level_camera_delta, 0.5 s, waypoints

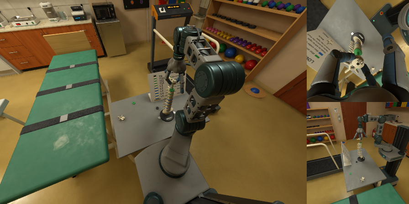R 132 434 516, 0 100 0, -92 0 -39, 29, tips 0 -24 157, 98 0 156, 0 25 157, -109 0 150. Base. Head -22 52. Camera 855, 0 78 62, 100 0 0

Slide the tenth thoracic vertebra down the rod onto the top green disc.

R500507499500500500485t500511496i500500500m500482491r500500500 B500500500
